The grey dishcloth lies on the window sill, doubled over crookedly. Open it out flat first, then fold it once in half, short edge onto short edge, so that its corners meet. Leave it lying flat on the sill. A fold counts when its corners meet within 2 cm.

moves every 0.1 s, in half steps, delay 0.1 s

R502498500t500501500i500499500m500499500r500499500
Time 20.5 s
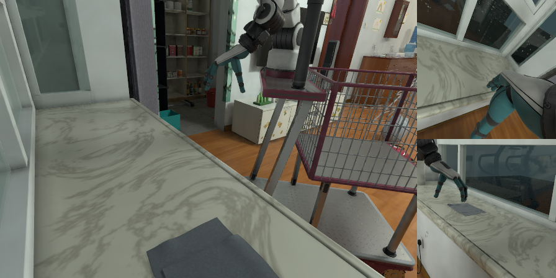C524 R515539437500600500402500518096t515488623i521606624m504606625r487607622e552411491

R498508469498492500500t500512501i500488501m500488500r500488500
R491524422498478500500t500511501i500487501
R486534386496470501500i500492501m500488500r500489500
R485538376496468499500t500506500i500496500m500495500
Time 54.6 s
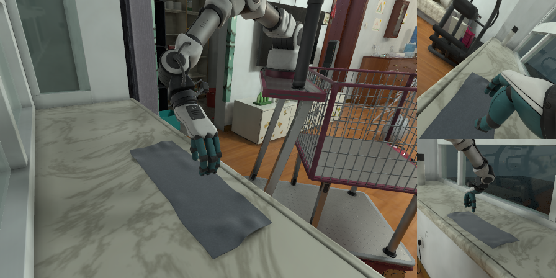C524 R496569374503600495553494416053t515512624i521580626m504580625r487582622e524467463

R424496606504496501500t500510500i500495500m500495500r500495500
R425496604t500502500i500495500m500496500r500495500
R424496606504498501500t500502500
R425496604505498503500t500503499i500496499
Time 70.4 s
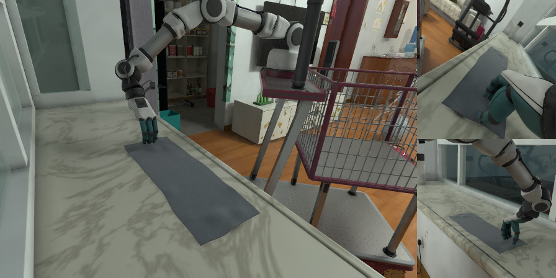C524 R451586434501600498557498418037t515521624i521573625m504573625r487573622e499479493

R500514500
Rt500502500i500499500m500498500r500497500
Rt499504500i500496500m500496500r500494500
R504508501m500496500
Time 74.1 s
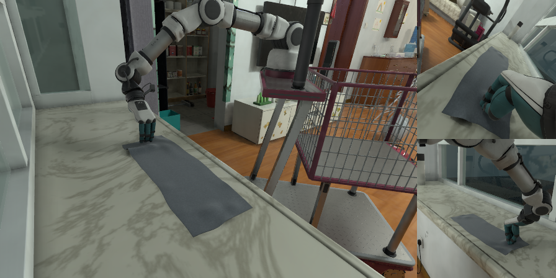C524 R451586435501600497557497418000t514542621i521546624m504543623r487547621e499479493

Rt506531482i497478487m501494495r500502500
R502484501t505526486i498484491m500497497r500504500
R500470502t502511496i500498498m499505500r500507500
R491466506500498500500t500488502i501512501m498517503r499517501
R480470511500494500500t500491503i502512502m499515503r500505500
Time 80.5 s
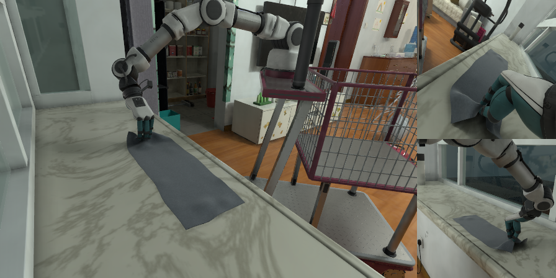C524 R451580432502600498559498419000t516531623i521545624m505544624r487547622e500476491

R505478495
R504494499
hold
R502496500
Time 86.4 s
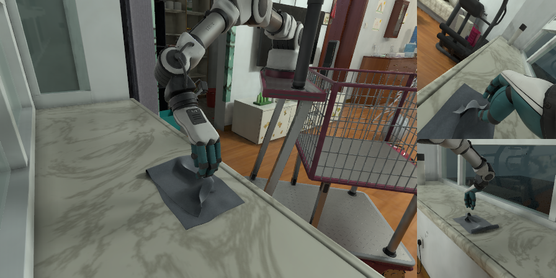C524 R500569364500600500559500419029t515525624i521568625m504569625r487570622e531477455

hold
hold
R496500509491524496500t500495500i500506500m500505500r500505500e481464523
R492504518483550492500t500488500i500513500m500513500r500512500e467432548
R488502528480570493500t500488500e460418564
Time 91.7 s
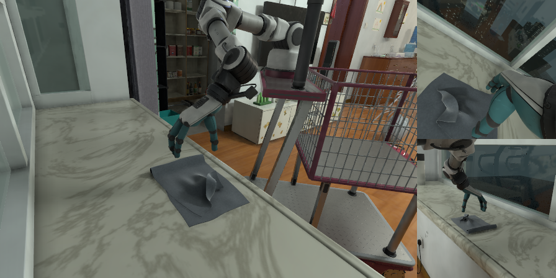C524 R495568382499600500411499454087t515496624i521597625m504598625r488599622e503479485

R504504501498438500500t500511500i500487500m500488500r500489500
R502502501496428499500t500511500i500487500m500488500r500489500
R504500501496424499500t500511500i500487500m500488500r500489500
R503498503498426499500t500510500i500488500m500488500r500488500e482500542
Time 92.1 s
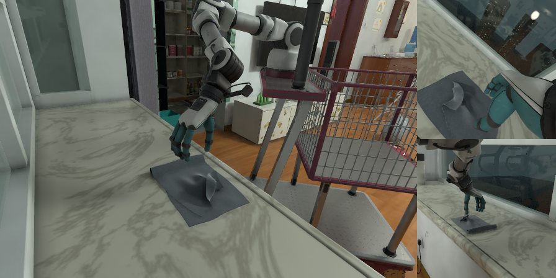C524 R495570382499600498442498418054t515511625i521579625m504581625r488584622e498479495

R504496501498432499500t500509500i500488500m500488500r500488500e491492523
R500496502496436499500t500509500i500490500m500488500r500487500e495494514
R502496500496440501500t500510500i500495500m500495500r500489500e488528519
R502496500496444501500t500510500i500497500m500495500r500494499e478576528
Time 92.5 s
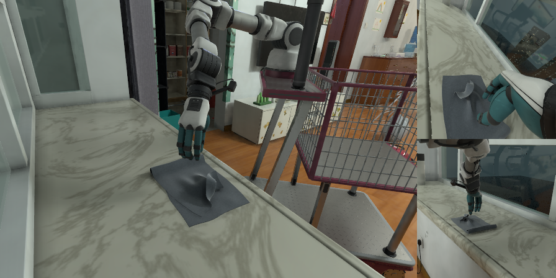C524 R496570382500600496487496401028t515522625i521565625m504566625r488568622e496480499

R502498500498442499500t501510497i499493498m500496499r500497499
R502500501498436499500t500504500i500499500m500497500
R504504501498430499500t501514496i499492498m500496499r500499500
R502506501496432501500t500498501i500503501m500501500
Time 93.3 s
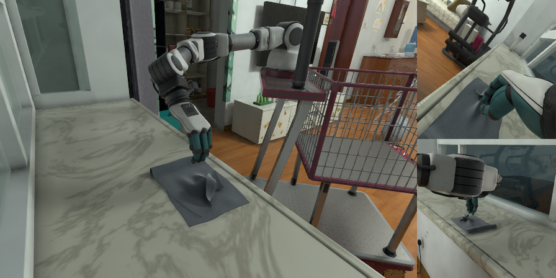C524 R497574382505600495569493428009t516536623i521559625m504561625r488563621e499513491

R502512500t500499501i500500501m500499500r500499500
R503530497
R509554494t500497500i500503500m500501500
R514554490t500498500m500501500
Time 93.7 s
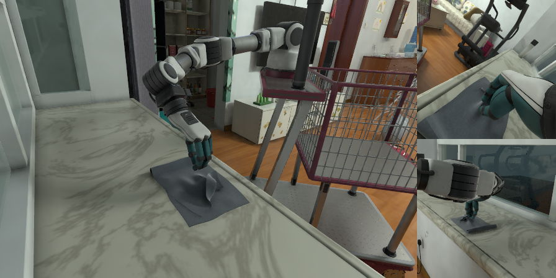C524 R497580382505600495574493434012t515534624i521560626m504561625r488562621e502516488

R514538490t500494500i500506500m500506500r500505500
R512518491
R512504491t500493500i500507500m500507500r500507500
R514500490t500490500i500509500m500510500r500507500
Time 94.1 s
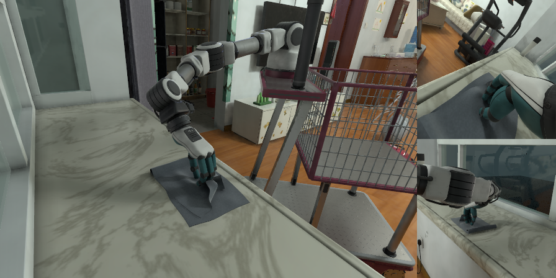C524 R499587380505600496574493433020t515530624i521565625m504565625r488566621e504519486

R514500490t500489500i500510500m500510500r500506500
R515500492t500484500i500515500m500514500r500509500
R513500493t500486500i500512500m500511500
R513500493t501481500i500509500m500515500r500510500
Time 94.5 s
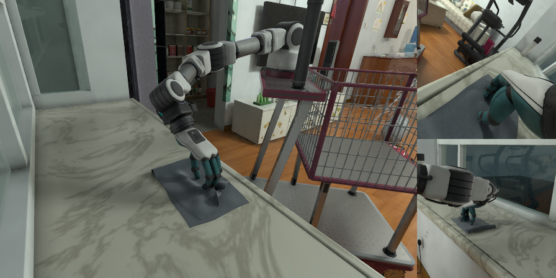C524 R502587378505600496574493433040t515520624i521575625m504576625r488573621e505518484

R512500491t501483499m500507500r500508500
R512500491t501480499i500508501m500507501r500511500
R512500491t501483498i500507500r500509500
R513498493t501482498i500511500m500506500r500510500
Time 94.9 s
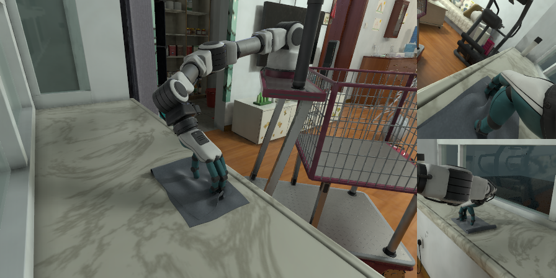C524 R504587375505600496574494433068t515503623i521585625m504588625r488585621e506518482

R513498493t501484498i500512500m500509500r500509500e505510497
R512498491t500487498i500511500m500513500r500509500
R514496490t499499501m500510500r500508500
R512494491t499500500i500505499m500508500r500508500
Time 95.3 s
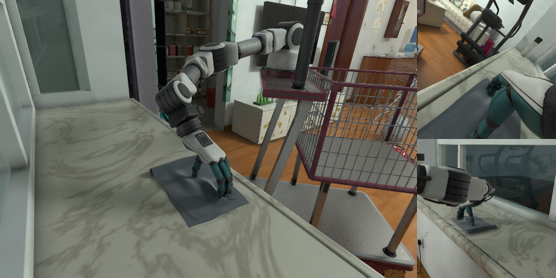C524 R507587373505600496574493433096t516482621i521601625m504600626r488598622e507519481

R513496493t499503501i500505499m500505500r500507500
R507496496t500503501
R504486499t500504502
R497458503500508500500
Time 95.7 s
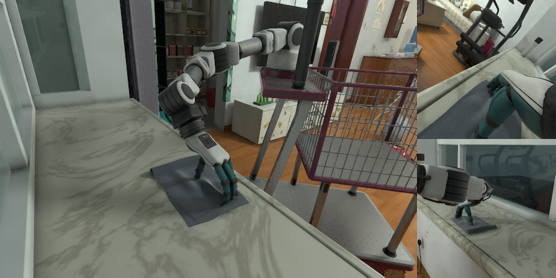C524 R508587372505600496574493433096t515485622i521605625m504606626r487606622e508519480

R489430505502518501500t500507502i500496501m500495500r500495500
R482418509503530503500t500514503i500492502r500492500
R478422510505540503500t500504501i500498500r500496500e464438546
R470428514505548505500t500515503i500497501m500498501r500497500e468430545
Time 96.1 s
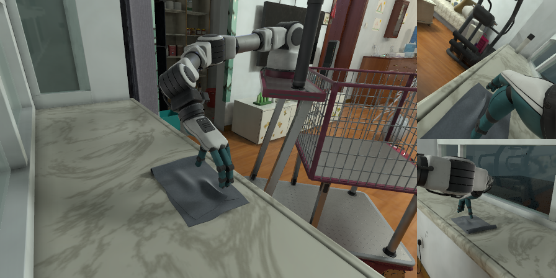C524 R505574373503600497563496422089t515495625i521596627m504602626r487601622e501507487

R470434512505548505500t501527502i500491501m500494500r500502500
R482460509502530501500t500503501i500504499m500498500r500501500
Rt500507500i500499500m500495500
R502498501500502500500t500478496i500511497m500503499
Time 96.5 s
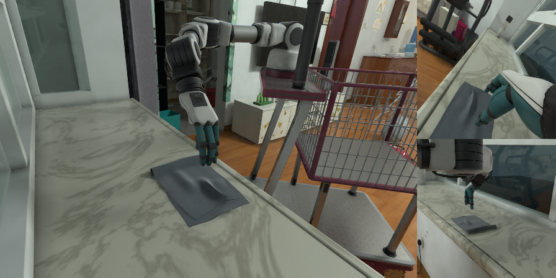C524 R500563375500600499539499408070t515510628i521593628m504598626r487601622e498496492

Ri500506498
R502496501
R502498500500504500500t500503499i500495499m500492500r500493500
R506506492500524500500t500512500i500488500m500487500r500488500
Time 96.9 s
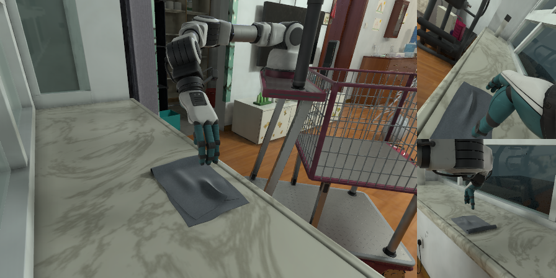C524 R500563375500600500539499408092t515493624i521600625m504600625r487601622e498496492

R513514484500544502500t500513500i500488500m500487500r500488500
R518516481500554502500t500512500i500488500m500488500r500488500
R519518479500558500500t500502500i500499500m500499500r500493500e543390448
R520520481498558500500t500517499i500491500m500495500r500493500e571372422
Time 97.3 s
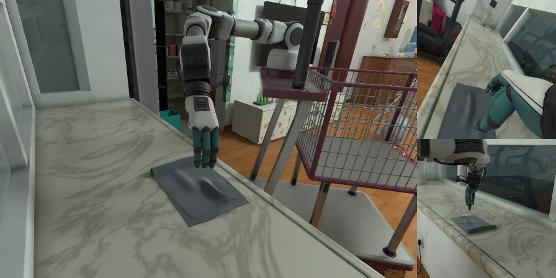C524 R503567371500600500508500400061t515509624i521585625m504584625r487586622e502481487

R516516482498556500500t500504500i500495500m500496500r500496500e602374404
R515516484498554500500t500503500i500496500e624396394
R514510480500556500500i500499500e631426397
R515508480500560502500e612462414
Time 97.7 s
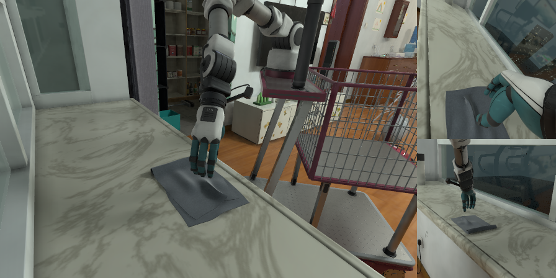C524 R506572367500600499468499405051t515515624i521580626m504580625r488581622e525459466

R517508477499564502500
R517516477499562502500
R517524479500556502500
R514520488500538502500
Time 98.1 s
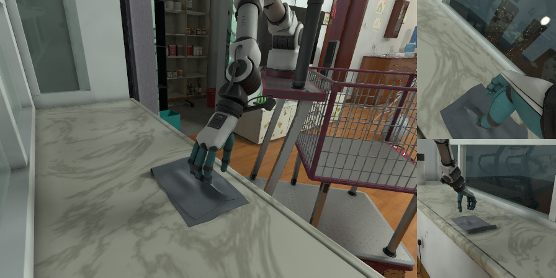C524 R508575363500600499431499428051t515514625i521580626m504580625r487581622e539461455

hold
R502502501500504502500
hold
R502500501t500499500i500501500m500501500r500501500
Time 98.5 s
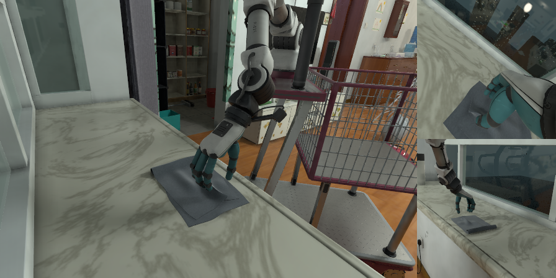C524 R509577361499600499423498437051t515514625i521580626m504580625r487581622e541462453

R502516501
R502538501i500502500
R502546501t500499500i500501500m500501500
R502536501t500499500i500501500m500501500r500501500
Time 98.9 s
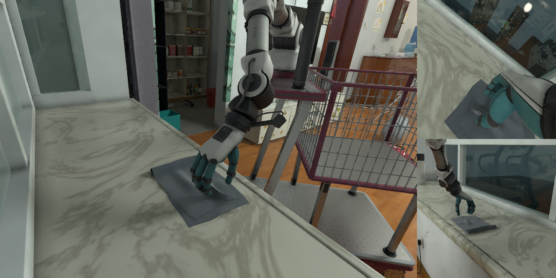C524 R509583362499600499423499437053t515513624i521581626m504581625r487582622e541467451

R502520501
R502508500t500497500i500502500m500502500r500502500
Rr500502500
R503498497500502500500t500496500i500503500m500503500r500503500
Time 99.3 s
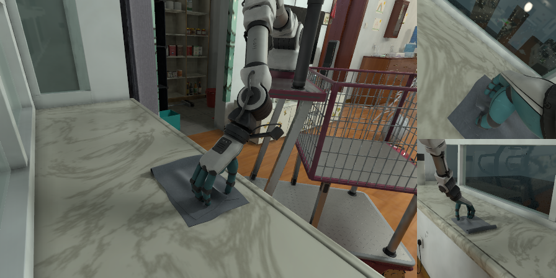C524 R509587361499600499423499437056t515511624i521582626m504582625r487583622e541470450

R505498495500504500500t500494500i500504500m500504500r500504500
R507498494500504500500
R507498494500504502500t500491500i500506500m500506500r500506500
R506496492499504502500i500504500r500504500
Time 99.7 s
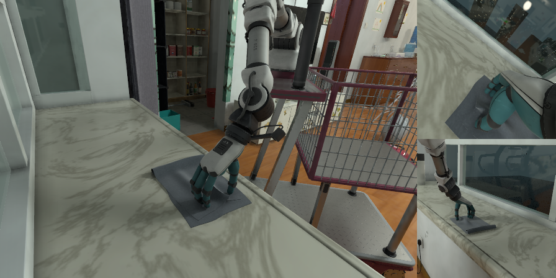C524 R510587360499600499421499439065t514506624i521586626m504586625r487587622e542471449

R506496490498504500500t501488499i500508500m500508500r500508500
R504498491500504500500i500505500m500505500r500505500
R506498492500504500500t501490498i500507499m500506500r500507500
R507496494t501495499m500504500
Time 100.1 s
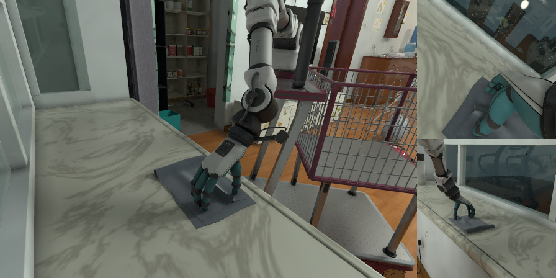C524 R511587358499600499419499441084t515495624i521594626m504594625r487595622e543473448

R505496495t501497500i500503500m500505500
R503494497500502500500t500501501i500503500m500504500r500503500
R502480500t500502501
R500464502t500503501
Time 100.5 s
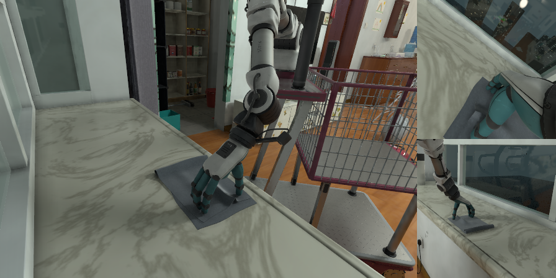C524 R512587357499600499418499442093t515491624i521599625m504599625r487599622e544472448

R495448514500494500500
R488440526500486500500
R480446534500488502500
R480462536
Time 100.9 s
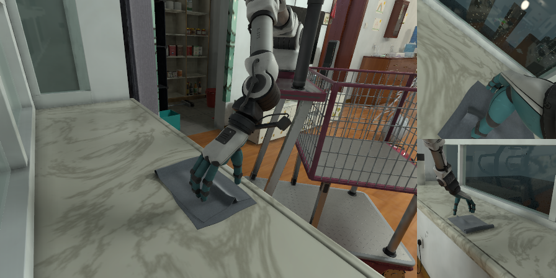C524 R510578360499600499421498438091t515493624i521600625m504600625r487600622e542464451

R490480525
hold
hold
hold
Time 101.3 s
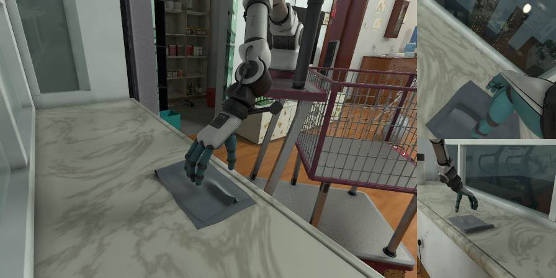C524 R507573364498600499423498437091t515494624i521600625m504600625r487600622e540458455

R522504497497506503500t500504500i500495500m500496500r500497500e512504491
R543512491493510506500t500512500i500487500m500488500r500489500e528508481
R555518488495508505500t499512500i500487500m500488500r500489500e526514479
R549516490t499511500i500487500m500488500r500489500e518516483
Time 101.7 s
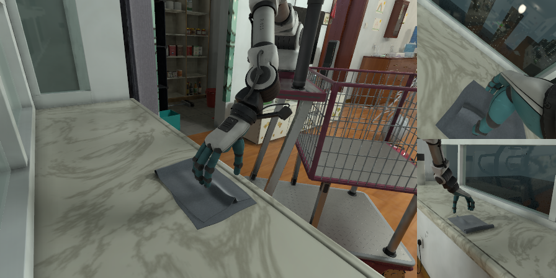C524 R514576363496600496420494441071t515503625i521588625m504590625r487591622e544460452

R532508494t500511500i500487500m500488500r500489500
Rt500512500i500494500m500488500r500489500
Ri500495500m500495500r500490500
Rt500502500i500497500m500495500r500495500
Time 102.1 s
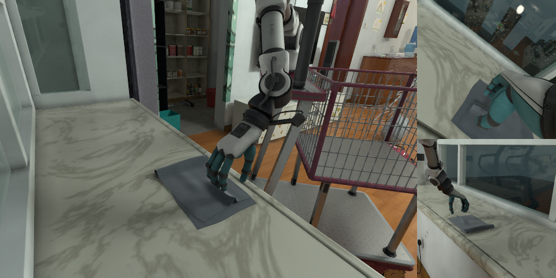C524 R518578362495600496419494441047t515516625i521578625m504577625r487579622e546461451

Rt500503500r500497500
Rt500504499i500498500m500498500
Rt501518497i500490499m500495499
R502502501t500501500i500499500m501500500
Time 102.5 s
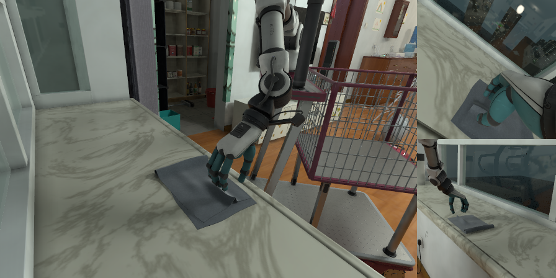C524 R518578362495600497419494441036t515522624i521573625m504574625r487576622e546461451

R502520501i500502500m500501500
R502540501t499490501i500506500m500504500r500501500
R502544500t500494500i500504500m500503500r500502500
R502534500t500496500i500503500m500503500r500503500
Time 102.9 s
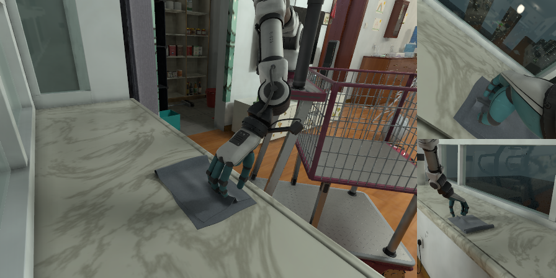C524 R518585362495600497419494441043t515518624i521576625m504576625r487577622e546466449

R500520502
R500506502t500495500i500505500m500505500r500505500
R498502500t500494500
R497502497502500500500t500492500i500505500m500505500r500505500
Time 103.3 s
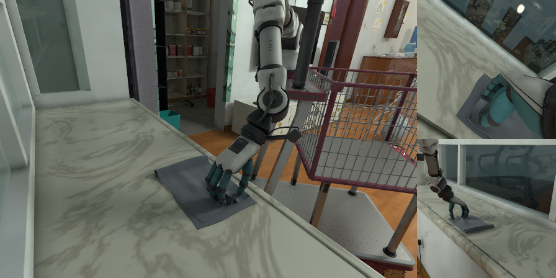C524 R517587361496600497419494441050t515515624i521580625m504581625r487581622e546468448

R495502497501500498500t500489500i500505500m500505500r500505500
R495502497t500489500i500505500
R495502497t500486500i500506500m500506500r500506500
R495502495502500500500
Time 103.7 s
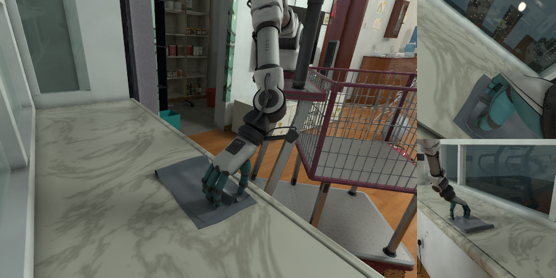C524 R516587360497600498419496441065t515506624i521586625m504586625r487587622e544469448

R495502495t500487499i500507500m500507500r500507500
R495502497t500490499i500506500m500506500r500506500
R495500497500500500500t501489498i500508500m500507500r500507499
R495500495t501491498i500506500m500506500r500506499
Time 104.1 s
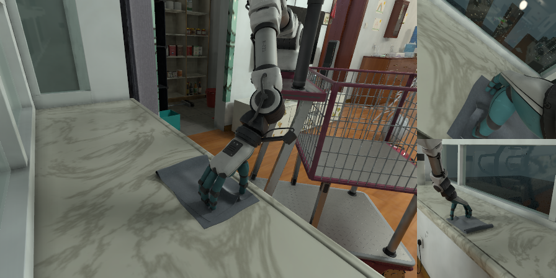C524 R514587359498600499419498441086t515493623i521594625m504594625r487595622e543471448

R495500495t501491498i500507500m500507500r500507500
R497498497500498500500m500508500r500506500
R498498499t500497499i500503500m500508500
Rt500501500m500507500
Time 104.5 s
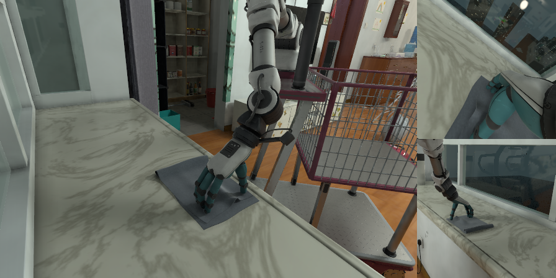C524 R513588359498600499420498441096t516484621i521602625m504601625r487602622e543472448

Rt500503500
Rt500505502
Rt500505502
Rt500507502
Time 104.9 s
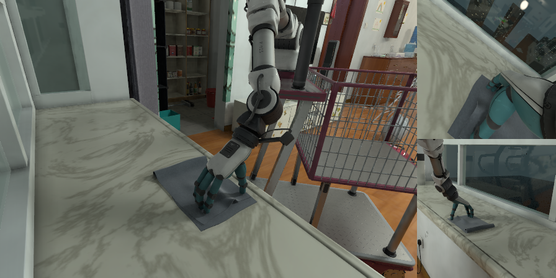C524 R513588358498600499420498440096t516487622i521602625m504604625r487603621e543472448

Rt500508502m500501500
R500494500i500502500m500502501r500502500
R500480500t500506502
R499460502t500504501m500501500
